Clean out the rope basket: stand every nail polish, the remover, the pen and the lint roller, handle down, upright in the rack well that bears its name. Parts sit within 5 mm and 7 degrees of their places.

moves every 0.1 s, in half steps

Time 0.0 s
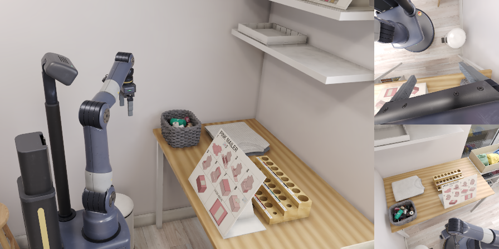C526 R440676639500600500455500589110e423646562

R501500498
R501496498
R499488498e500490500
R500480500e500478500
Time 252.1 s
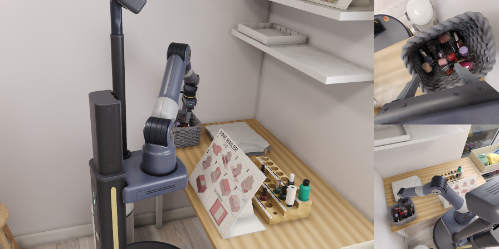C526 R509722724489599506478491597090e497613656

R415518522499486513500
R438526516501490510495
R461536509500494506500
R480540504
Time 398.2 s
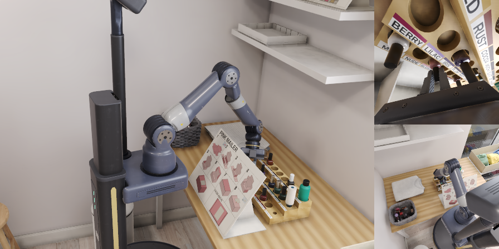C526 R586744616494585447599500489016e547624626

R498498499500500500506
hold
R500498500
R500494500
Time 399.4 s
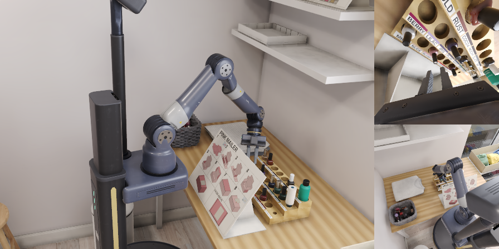C526 R586727619494585447599500489021e540615624

R500484500
R499494498
hold
hold
R498500501
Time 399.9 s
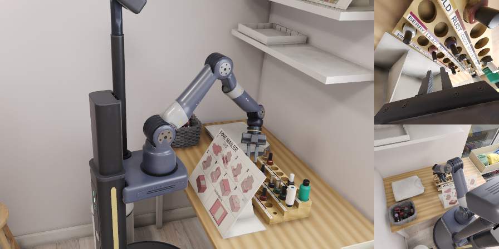C526 R587726620494585447599500489021e539614624

R498498509500496500500
R500496521501492502505
R499492542504486505500
R497490561502478508500
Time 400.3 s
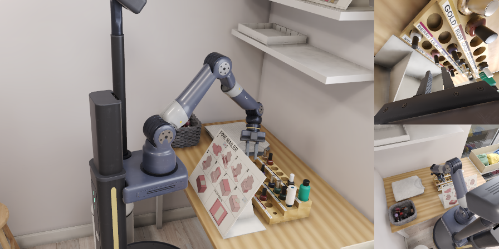C526 R587725627496585448600503497026e538614627

R491488577502472508500
R486486591503468510500
R483484594503466512500
R479484595503466512503
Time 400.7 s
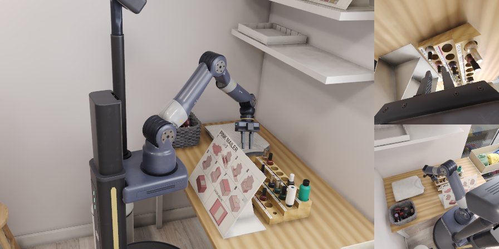C526 R584722647502586449597511522026e534616635

R474484593503466510500
R468482592503466510500
R463484590501466512500
R458486585501468512504
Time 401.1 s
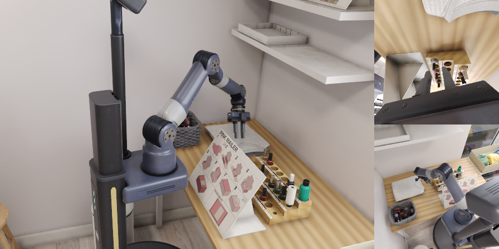C526 R576719667508587451587518546033e528617644

R454484586501468512500
R451482583501466512500
R446482580501466512500
R443484579501468512503
